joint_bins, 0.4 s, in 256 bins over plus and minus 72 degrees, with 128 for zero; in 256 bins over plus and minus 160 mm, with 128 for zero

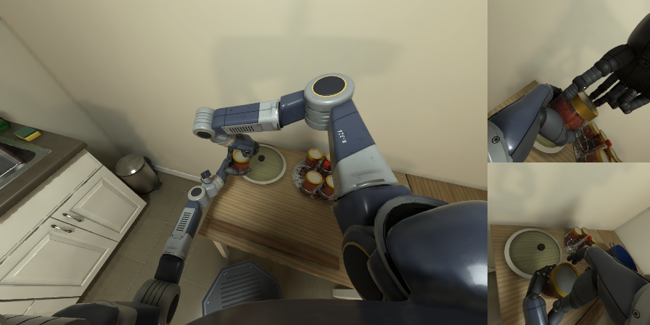R joints 7 95 -109 74 79 -104 144, 519 -108 245, 0 0 -100, 19 -98 0, 88, tips 15 -4 124, 24 98 126, 7 98 126, -10 41 65, -21 39 59. L joints -16 13 -8 70 100 -30 -13, 517 -126 190, 0 -100 -6, -100 0 0, 50, tips 15 -13 124, 20 -79 125, 4 -78 125, -12 -80 121, -27 -86 109. Torso joints 688. Base. Camera 108 -17 742, 60 -14 -79, -23 -97 0

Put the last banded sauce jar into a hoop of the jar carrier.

149 135 123 165 100 166 82 233 128 128 128 128 128 128 128 128 128 128 128 128 128 128 128 128 128 129 126 131 128 125 94 128 128 128 128 128 128 128 128 128 128 128 128 128 128 128 132 128 128 128
